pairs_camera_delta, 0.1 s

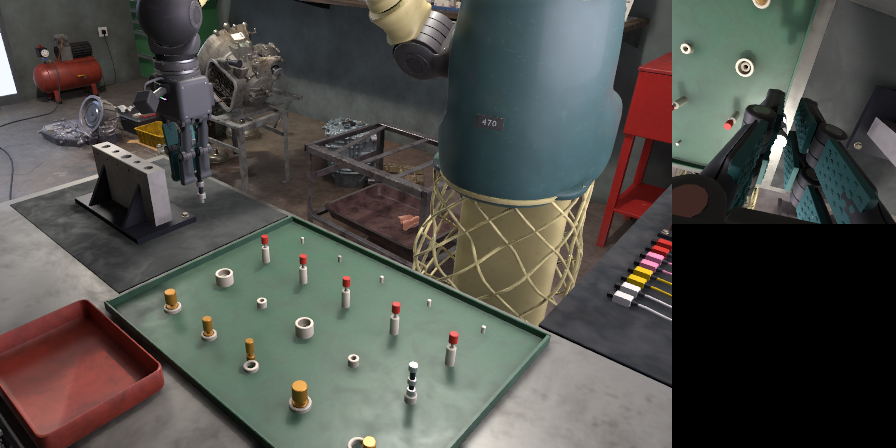R -231 -88 867, 0 88 47, -74 -32 60, 12. Camera 522, 0 -88 -48

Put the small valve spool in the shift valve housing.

position x=-38 y=-28 z=+28 rotation rx=+0.3 ry=+0.0 rz=+0.2 grip=-5
